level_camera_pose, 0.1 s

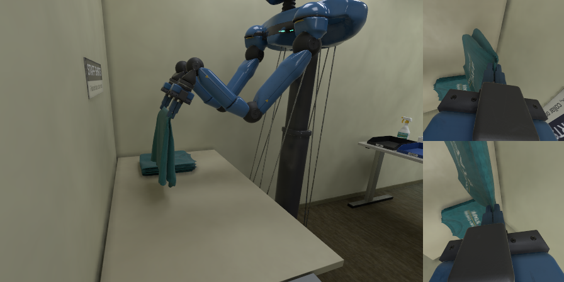R -246 145 1133, -44 88 -16, -83 -47 -30, 6. L -168 147 917, -44 88 -16, -83 -47 -30, 7. Base. Camera 571, 1 27 96, 100 -3 0
R438536533456588484417453470006 L458537479456588484417453470007 B500500500

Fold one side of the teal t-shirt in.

R439536534456588484417453470004 L458537480456588484417453470004 B505505500
